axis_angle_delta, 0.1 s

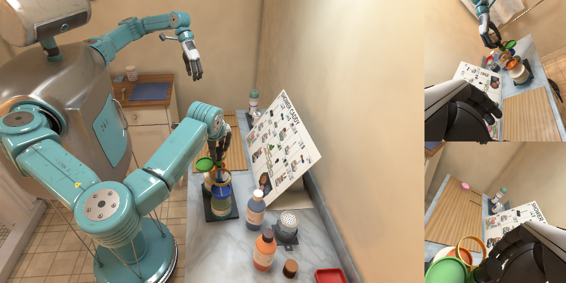R 483 -124 261, -2 -1 -100, 51 86 -2, 39, tips 15 19 125, 21 74 126, 4 74 126. L 402 299 321, 0 0 -100, -50 87 1, 37, tips 15 -21 125, 21 -73 126, 4 -73 126. Base. Camera 448 -692 787, 2 76 -65, 100 -5 -3

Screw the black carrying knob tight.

right position: 0.0 0.1 0.0; rotation: 0.02 -0.01 1.00 27.0; gripper: 3.8; thumb: 0.0 0.1 0.0; index: 0.0 0.0 0.0; middle: 0.0 0.0 0.0
left position: 0.0 0.0 0.0; gripper: 3.7; thumb: 0.0 0.0 0.0; index: 0.0 0.0 0.0; middle: 0.0 0.0 0.0
base: 0.0 0.0 0.0
